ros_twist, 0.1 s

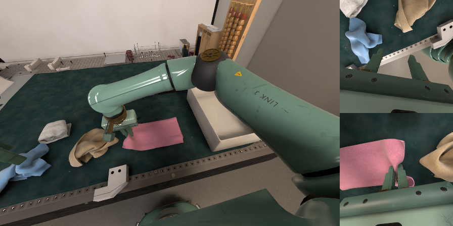R 452 97 861, 0 -5 -100, -3 100 -5, 8. L 373 359 999, 0 0 -100, -62 -78 0, 60. Base. Camera 175 -17 1290, 63 -15 -76, -22 -97 0

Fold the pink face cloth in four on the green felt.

right_twist: {linear: {x: 0.008, y: -0.043, z: 0.071}, angular: {x: 0.16, y: -0.03, z: -0.01}}
right_gripper: {position: 0.005}
left_twist: {linear: {x: 0.000, y: 0.000, z: 0.000}, angular: {x: 0.00, y: 0.00, z: 0.00}}
left_gripper: {position: 0.060}
cmd_vel: {linear: {x: 0.000, y: 0.000}, angular: {z: 0.00}}
